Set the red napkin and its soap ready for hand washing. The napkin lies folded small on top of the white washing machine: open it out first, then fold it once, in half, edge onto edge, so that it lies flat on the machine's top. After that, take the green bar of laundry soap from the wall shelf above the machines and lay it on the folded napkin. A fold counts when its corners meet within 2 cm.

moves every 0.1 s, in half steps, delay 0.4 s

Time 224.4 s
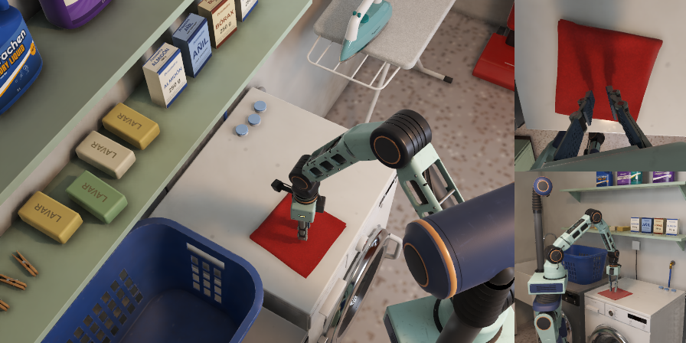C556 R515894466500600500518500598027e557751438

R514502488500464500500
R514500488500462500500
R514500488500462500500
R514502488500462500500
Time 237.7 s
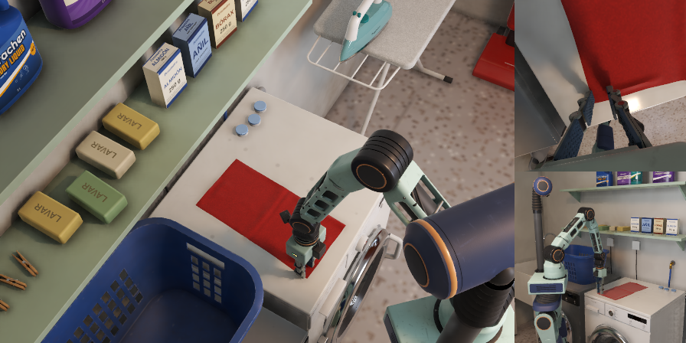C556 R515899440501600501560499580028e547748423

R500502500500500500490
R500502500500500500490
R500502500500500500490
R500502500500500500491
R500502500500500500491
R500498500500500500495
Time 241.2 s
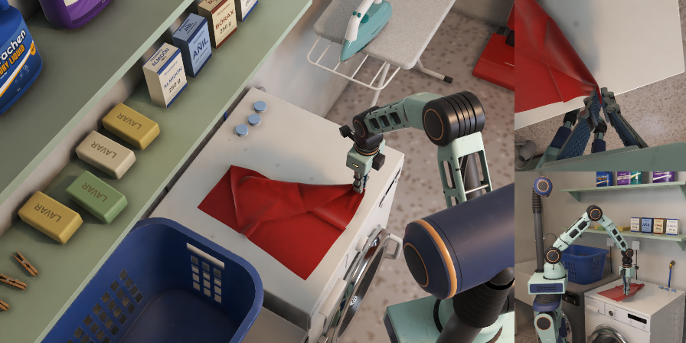C556 R556884496500600500560500580007e583747446

R513520518
R507504508
R508496512501500502500
R514498519
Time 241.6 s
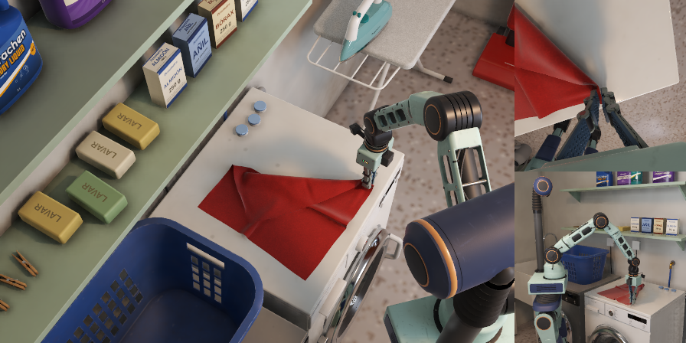C556 R564897506500600500560500580007e586758456

R519500525
R519494525
R514466517
R500438506500500500510
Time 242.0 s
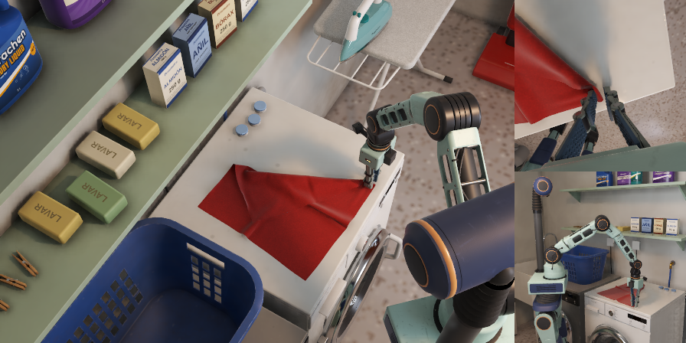C556 R566899510500600500560500580018e587760458

R460442487500494500500
R418462473500488500500
R399476466499484498500
R398474464500484500500
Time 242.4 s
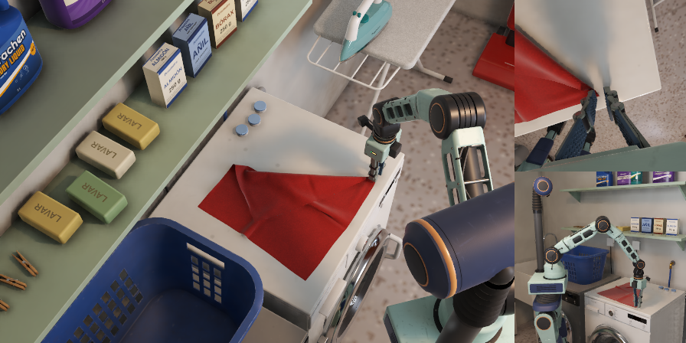C556 R570896514500600500560500580018e591761458

R402474466502486499500
R400476465500486500500
R396480466500484500500
R399484469500484500500
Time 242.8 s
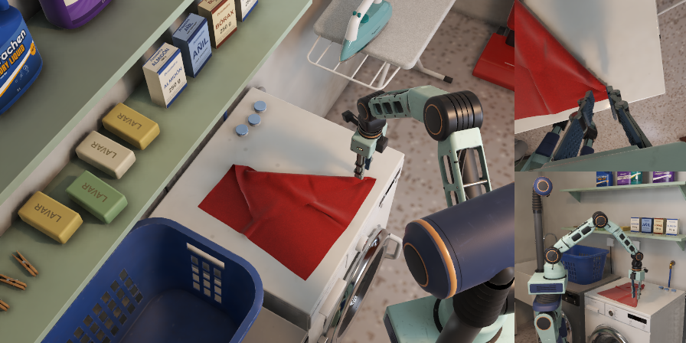C556 R556887510500600500554500584028e584755453

R396492469500484500500
R399500469498486501500
R397508470498486501500
R397514470500484500500
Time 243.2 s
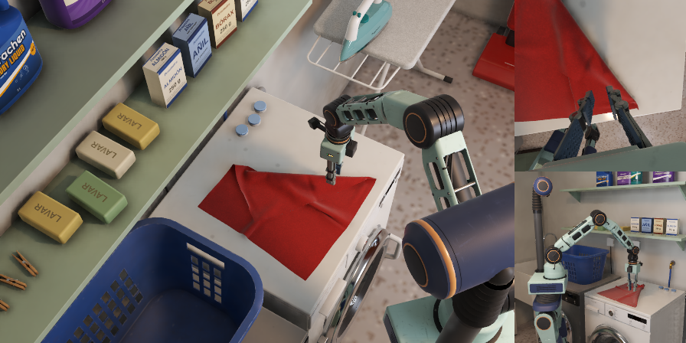C556 R534881503500600501544499590028e574753449

R394518470500484500500
R397516473501484502500
R397516473501484502500
R404516472501486502500
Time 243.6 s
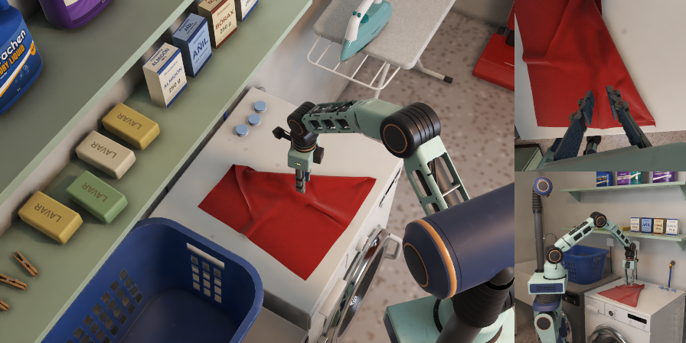C556 R512881496500600500534500594028e562758447

R442512485501492502500
R479504494
hold
hold
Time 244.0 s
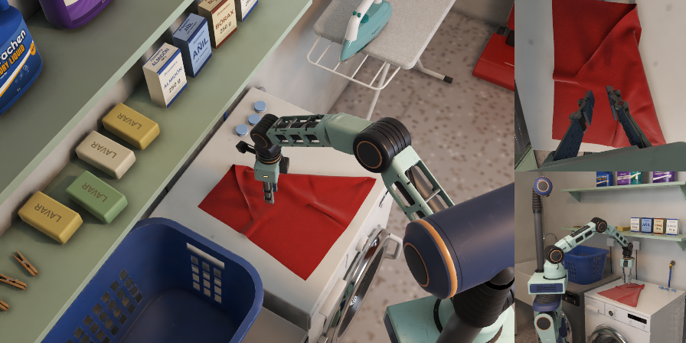C556 R489884490500600500521500598028e549768445

R495518488
R491538474500498500500
R488548468
R489542472
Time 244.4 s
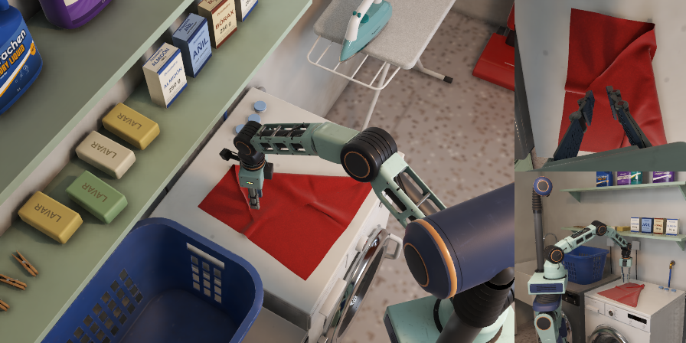C556 R482886487500600501518499598028e545772444

R493526482
hold
hold
hold
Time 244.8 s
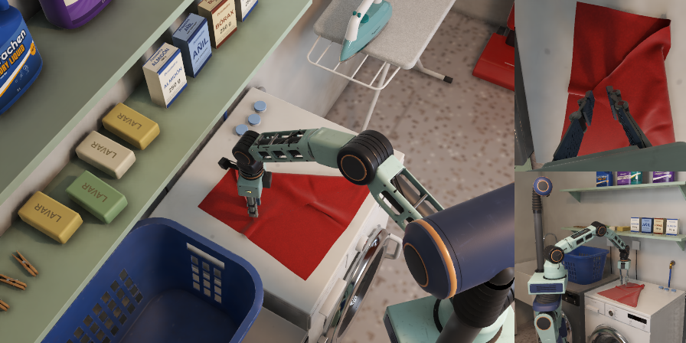C556 R480894482500600500517499599028e542775443

R500502500
R500504500
R502506499
R502508499
R500508500
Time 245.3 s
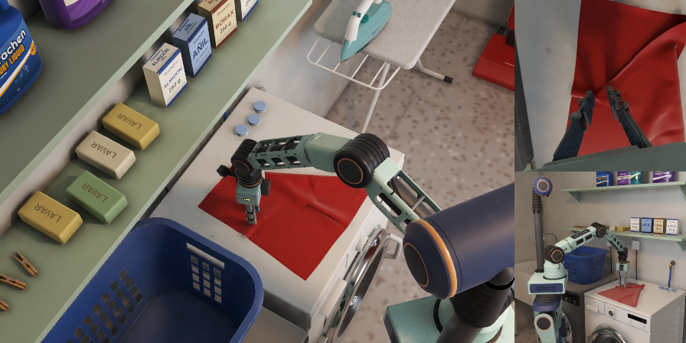C556 R479896481500600501517499599028e541776442

R500508500
R500508500
R500508500
R498508501
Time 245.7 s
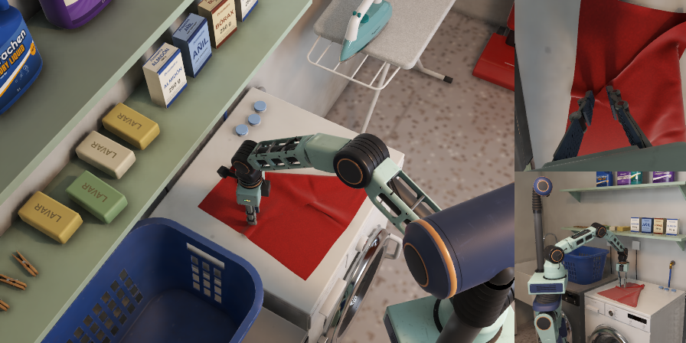C556 R479897481500600501517499599028e541776443

R500508500
R500508500
R500500500
hold
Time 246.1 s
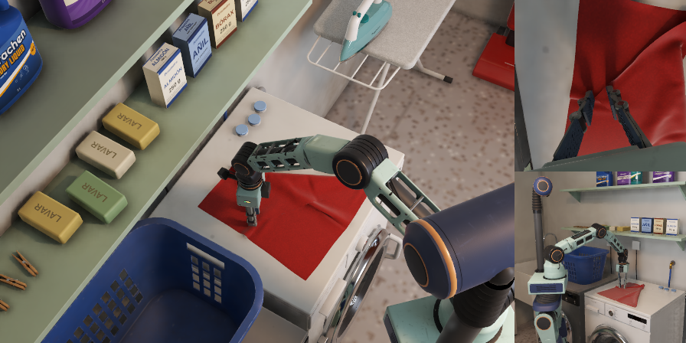C556 R479899481500600501517499599028e541778443

hold
hold
hold
hold
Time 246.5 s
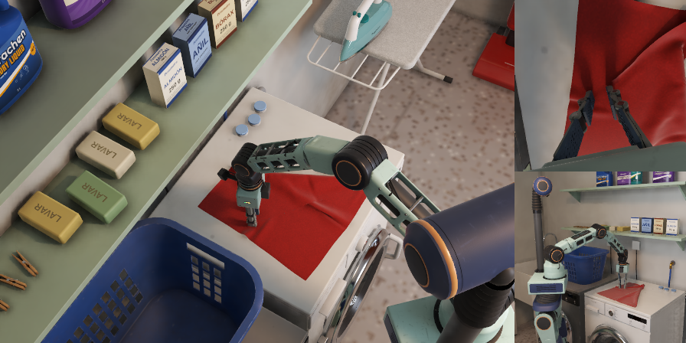C556 R479899481500600501517499599028e541778443

R500500500500500500490
R500502500500502500490
R500502500500502500490
R500502500500500500491
R502502499500500500491
R500500500500500500494
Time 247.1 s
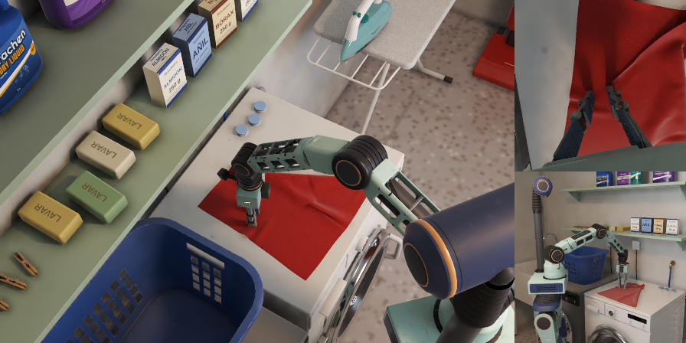C556 R479899481500600501517499599026e541778443

hold
R500500500
hold
hold
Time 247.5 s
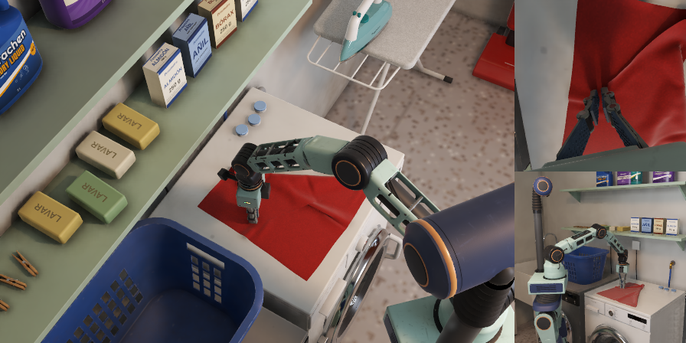C556 R479900481500600501518499598008e540778443

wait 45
R500488506
R503472513
R504462517
R503464519
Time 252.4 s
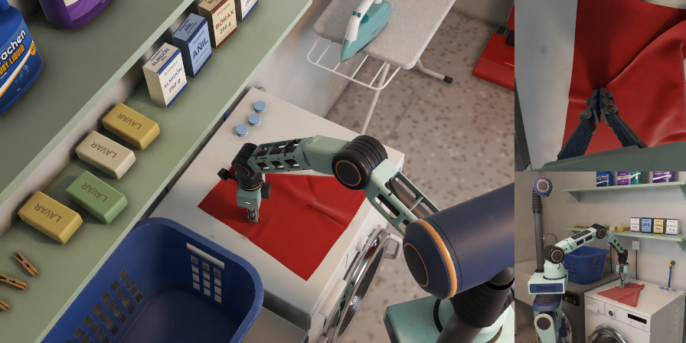C556 R479900481500600501518499598001e541778443

R501476513
hold
hold
hold
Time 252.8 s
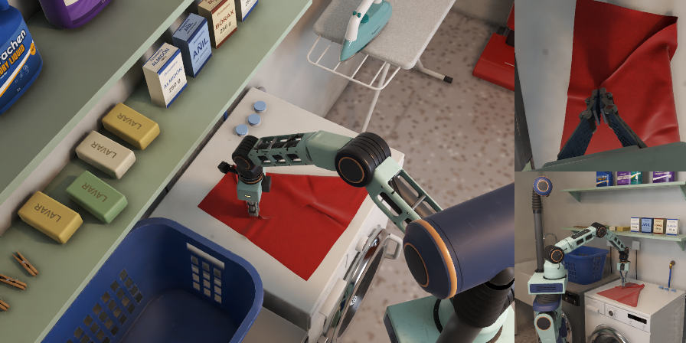C556 R480894484500600501518499598001e542776443

R504476520505500503500
R510450542510500505500
R514432556514500509500
R516430561515500511500
R517428565518500511500
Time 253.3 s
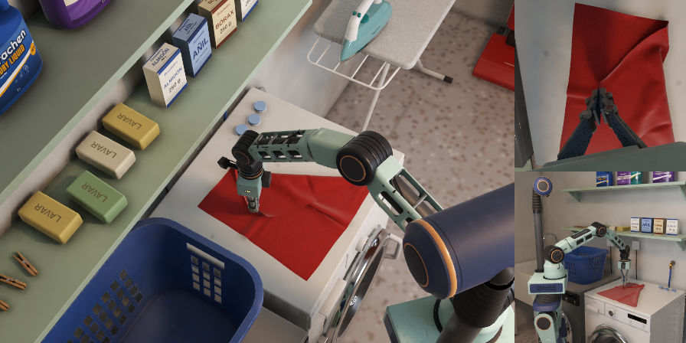C556 R480891485500600501518499598001e543773443

R516428568516500510500
R516432573515500508500
R516440579515500505495
R518454588518500506500
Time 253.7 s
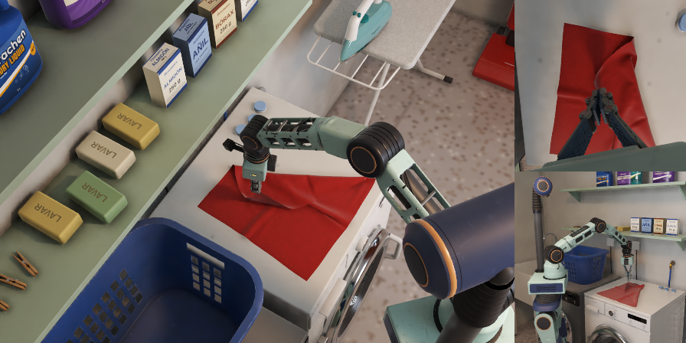C556 R482879495494599510518491598001e549766443

R519470592518500508500
R520498594519500510500
R519524595520500511500
R517548586520500511500
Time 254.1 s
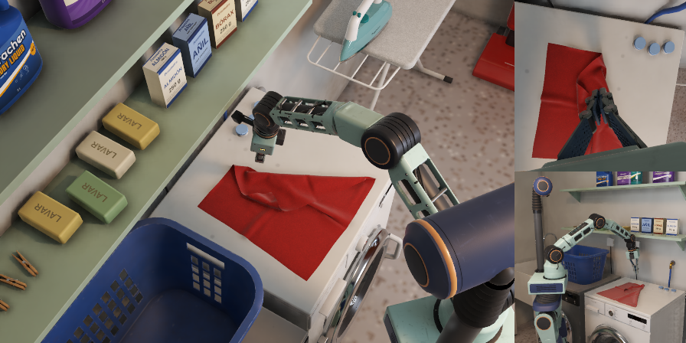C556 R486865511488597521519481596000e555760443

R517562581519500510500
R515572572516500510500
R514574568516500510500
R514578565515500508500
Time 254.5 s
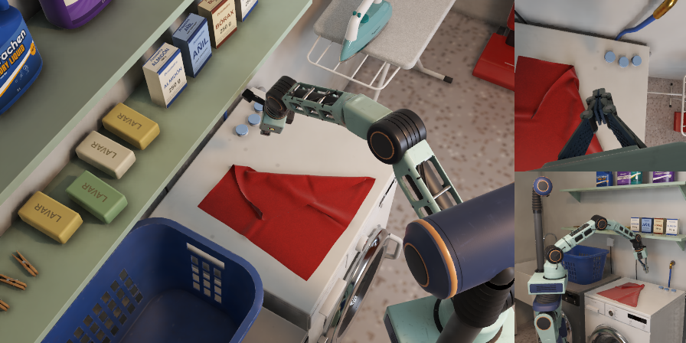C556 R490863531481592534520470593000e558763448

R512572556514500507500
R506544532510502505500
R501516510
hold
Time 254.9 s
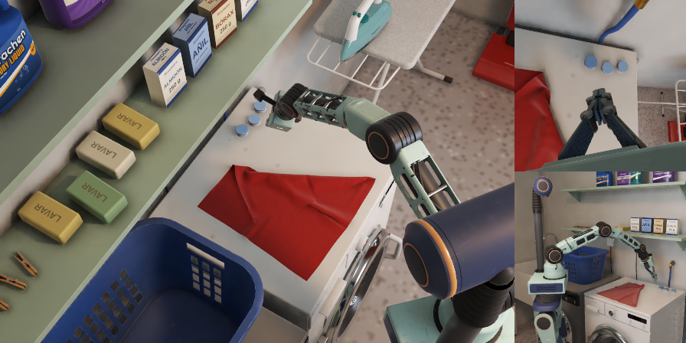C556 R493877547475586545523460589000e559775455

hold
hold
hold
R492494454492498497536
